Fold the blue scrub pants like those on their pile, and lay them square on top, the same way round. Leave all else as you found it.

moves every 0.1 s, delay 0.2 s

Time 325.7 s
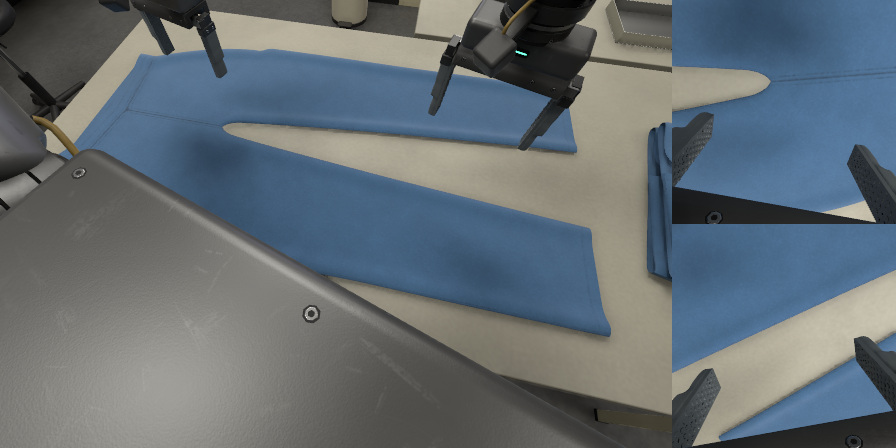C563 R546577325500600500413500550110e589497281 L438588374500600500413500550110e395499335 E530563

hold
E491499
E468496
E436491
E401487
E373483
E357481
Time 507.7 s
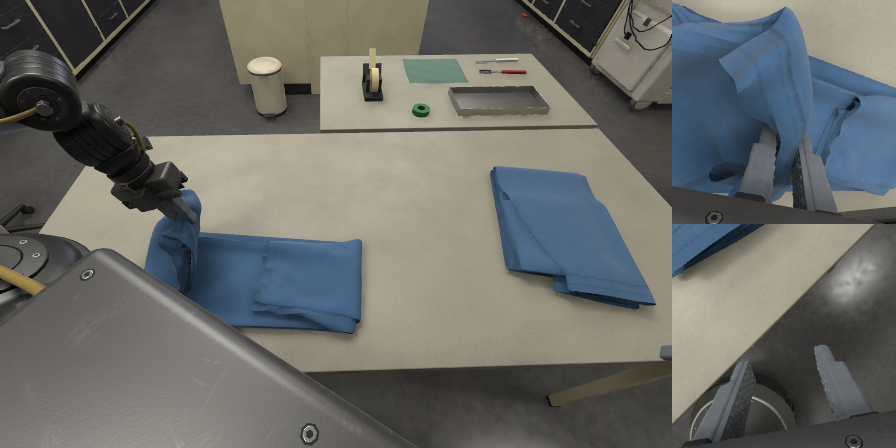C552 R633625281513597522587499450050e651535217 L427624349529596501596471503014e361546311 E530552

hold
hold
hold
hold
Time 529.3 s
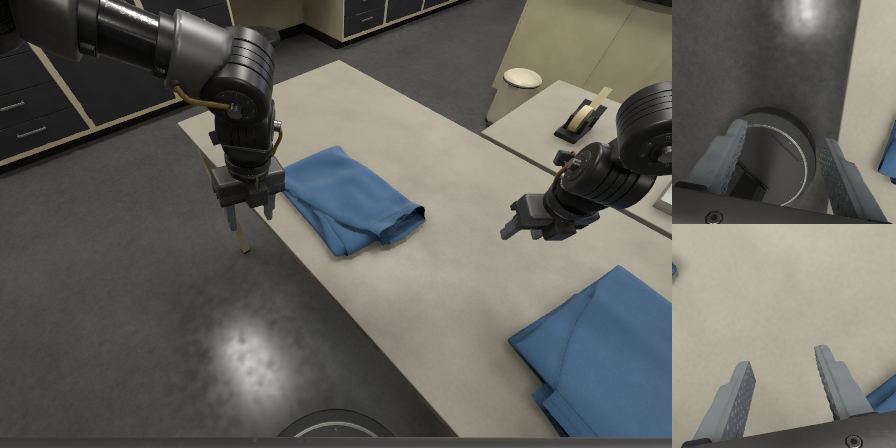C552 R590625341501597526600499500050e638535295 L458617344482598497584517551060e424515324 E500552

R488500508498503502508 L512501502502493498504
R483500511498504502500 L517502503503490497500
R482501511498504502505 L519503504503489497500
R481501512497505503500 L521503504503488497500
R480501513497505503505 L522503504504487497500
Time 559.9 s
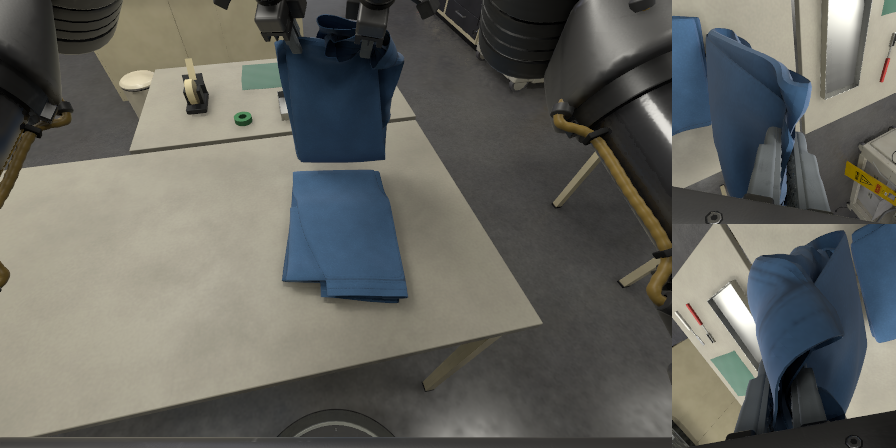C552 R515568413497586551485550415011e541519323 L481569418521586546515450586007e446514324 E500552

R500502498 L500502499
R500505497 L500505498
R500508496 L500508496e491503502
R500509495 L499509495e489503502
R500509494 L499510493e486501501
R500509492 L499510492e485499500
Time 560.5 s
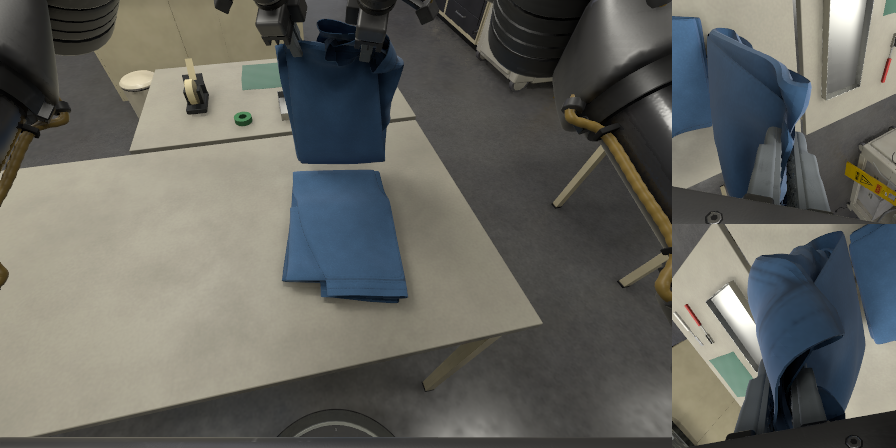C552 R515571412497586551485550415011e547519324 L481571417521586547515450585007e444515324 E500552

R500509490 L500509489e483498500
R500510488 L500509487
R501511485501499501500 L500510484501499501500
R501511482 L499511480
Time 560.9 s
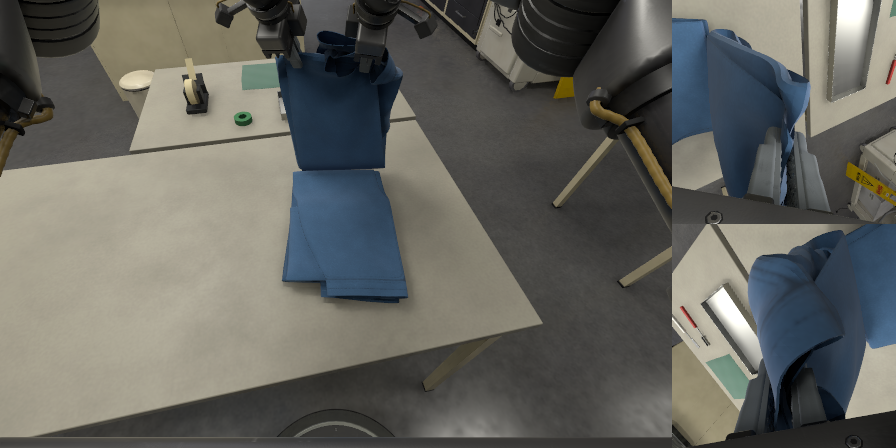C552 R514575409497586551485550415011e554520325 L481576414521586547515450585007e437515324 E500552

R501512478500499500500e525498500 L500512476500499500500
R501512476499499500500e520499500 L500512474499499500500
R500513475 L499513474499498500500
R500515476500498500500 L499514474
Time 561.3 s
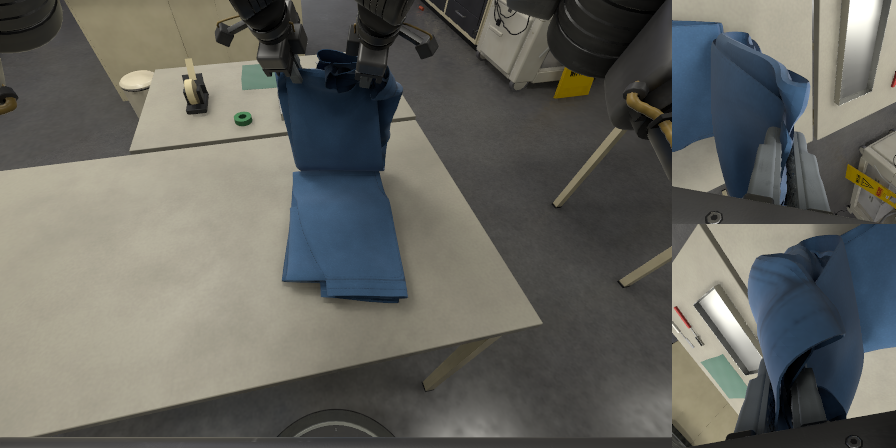C552 R514580402496586552487551415011e564520326 L481581406519586548513450585007e428513324 E500552

R501516477500498500500e516503501 L500517475500499500500
R502517478e513498499 L500519475499499500500
R501517478499499500500e511499499 L500519475499498500500
R501518477498498500500e511503500 L499519475
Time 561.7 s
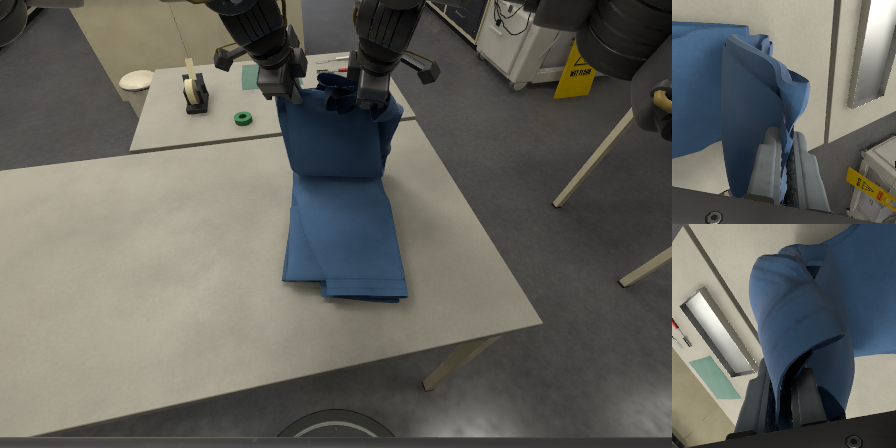C552 R515586393494586551489551414011e571521326 L481587396518586548512450586007e422514323 E500552

R501520477 L500520475499499500500
R501521476499498500500 L501521475499499500500
R501522476 L501522475499498500500e497504501
R501521476499498500500 L501522475499498501500
